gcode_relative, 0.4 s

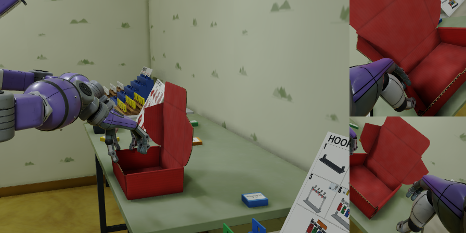R 533 -190 964, 17 4 -98, 96 21 18, 62, tips 15 8 124, 21 85 125, 4 85 125, -13 86 121. L 576 120 895, 0 0 -100, -97 23 -1, 30, tips 15 -24 124, 21 -70 126, 4 -69 125, -12 -71 121. Base. Camera 344 -1295 1305, 28 94 -21, 96 -29 -3

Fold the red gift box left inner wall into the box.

T1 G91 G1 X9.2 Y-22.3 Z-5.5 A0.0 B1.6 C-2.9 S77.4
T1 M100 (thumb) 0.0 -9.6 0.0
T1 M100 (index) 0.0 9.1 0.0
T1 M100 (middle) 0.0 9.1 0.0
T1 M100 (ring) 0.0 9.1 0.0
T2 G91 G1 X-0.9 Y-1.0 Z15.1 A0.0 B0.0 C0.0 S56.0
T2 M100 (thumb) -0.1 16.2 0.3
T2 M100 (index) 0.0 -11.6 -1.0
T2 M100 (middle) 1.0 -14.7 -0.8
T2 M100 (ring) 0.0 -11.3 0.0
